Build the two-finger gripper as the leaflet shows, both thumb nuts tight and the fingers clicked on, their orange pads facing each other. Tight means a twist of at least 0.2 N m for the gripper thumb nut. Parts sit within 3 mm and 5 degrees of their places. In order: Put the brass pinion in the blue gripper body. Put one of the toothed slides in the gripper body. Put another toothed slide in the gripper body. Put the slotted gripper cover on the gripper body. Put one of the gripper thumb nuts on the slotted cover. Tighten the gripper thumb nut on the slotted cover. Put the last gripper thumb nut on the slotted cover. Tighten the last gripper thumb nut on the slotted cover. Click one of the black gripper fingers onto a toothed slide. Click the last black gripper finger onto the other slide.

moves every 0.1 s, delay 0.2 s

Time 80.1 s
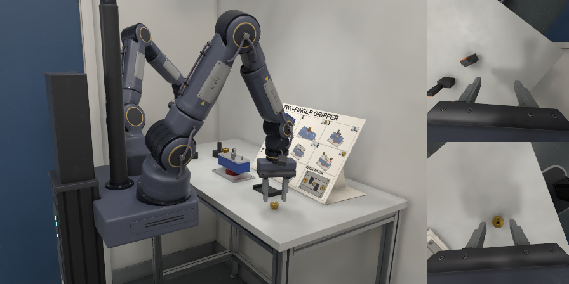C514 R549614512500600501400500491047e516490485 L464597662500600500415500553067e424489616

R500507499
R499503499
hold
hold
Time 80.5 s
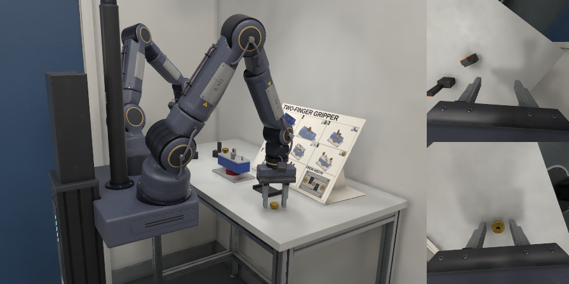C514 R549618512499600501400500491047e518492487 L464597662500600500415500553067e424489616

R499500499500500500460
R500500499500500500460
R500500499500500500460
R500499500500500500460
R499499500500500500473
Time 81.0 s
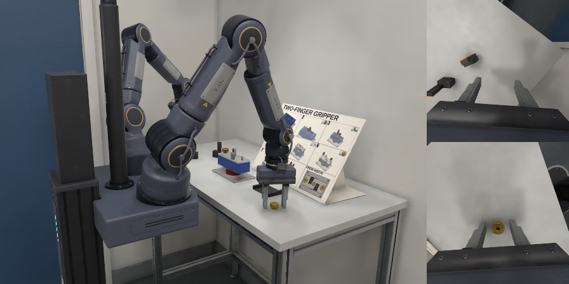C514 R549619512499600501400500491035e519492487 L464597662500600500415500553067e424489616

hold
R499498499
R499493499
R500486499
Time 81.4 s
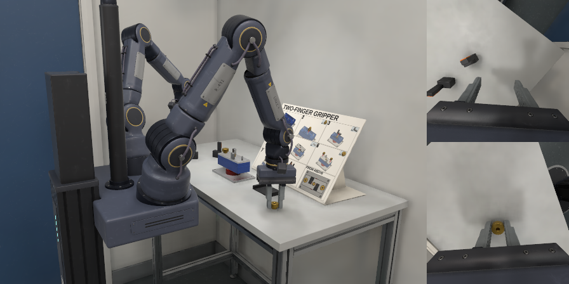C514 R549618512499600501400499491024e518492487 L464597662500600500415500553067e424489616

R499475499
R499467499
R499469499
R500477499
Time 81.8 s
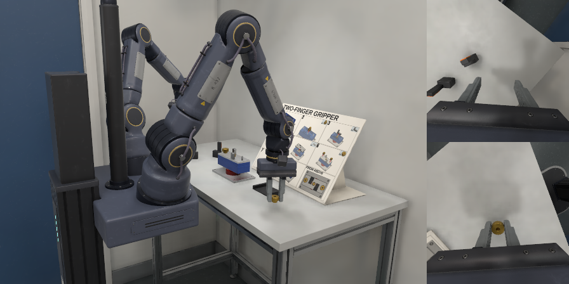C514 R548609511500600501400500491024e512488482 L464597662500600500415500553067e424489616

R501489500
R500496500
hold
hold
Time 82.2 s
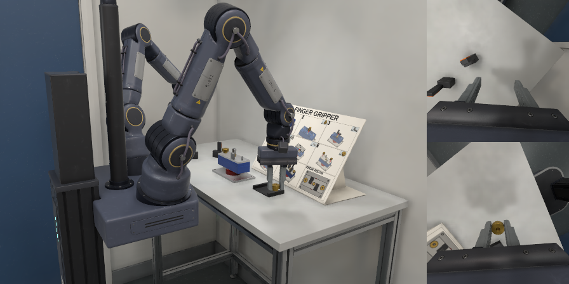C514 R549603512499600501400499491024e508486479 L464597662500600500415500553067e424489616

R499496503500492500500
R497493508500481500500
R493490521501464500500
R488490534501451500500
R485489546500444500500
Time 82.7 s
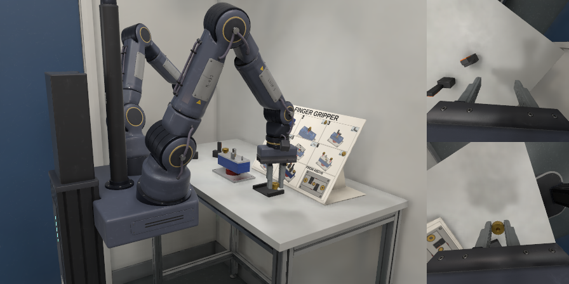C514 R548602514499600500404499473024e507486479 L464597662500600500415500553067e424489616

R482488553500441500500e507503519
R481487553501442500500
R481487555501441500500
R482488555501441500500
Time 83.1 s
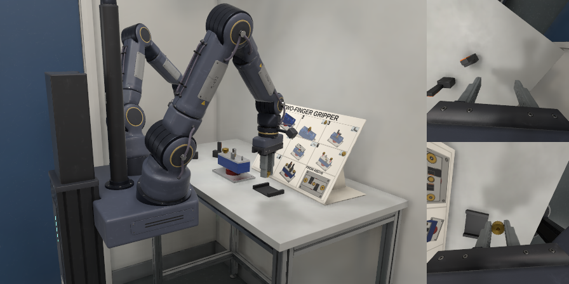C514 R542597535499600500453499412024e510487485 L464597662500600500415500553067e424489616

R482491555501442500500
R482493555501441500500
R482496553500441500500
R482500549500441500500
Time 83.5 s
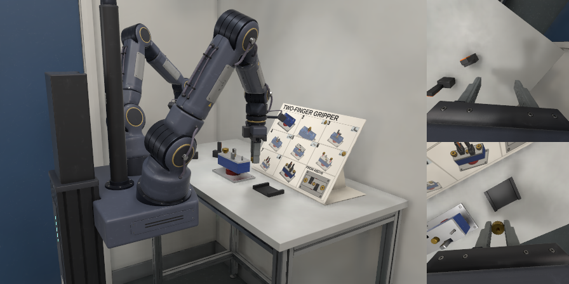C514 R534593558499600499534500406024e517492496 L464597662500600500415500553067e424489616

R485503541501445500500
R490505527501456500500
R495505513501472500500
R498503504501486500500
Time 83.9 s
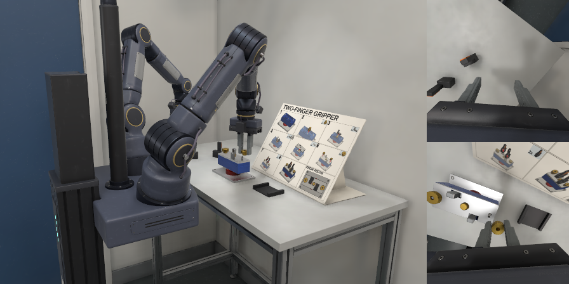C514 R527593577500600499591500460024e524499508 L464597662500600500415500553067e424489616

hold
R500499499500500500500
hold
hold
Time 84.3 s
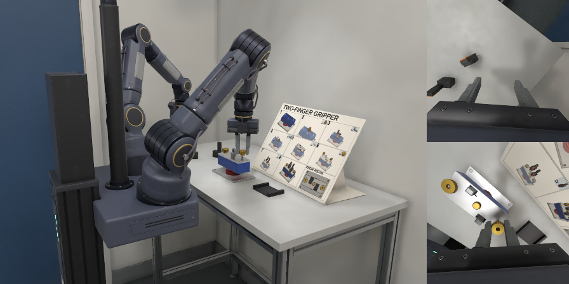C514 R527595580500600499597500477024e525501509 L464597662500600500415500553067e424489616

R500500498
R499501498
R499503498
R499504499
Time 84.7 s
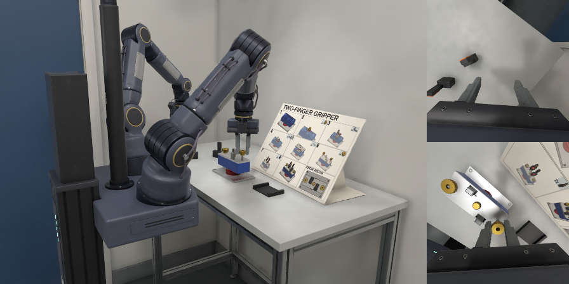C514 R527595579500600499597500477024e525501509 L464597662500600500415500553067e424489616

R499505499
R499505499
R500505499
R500505499
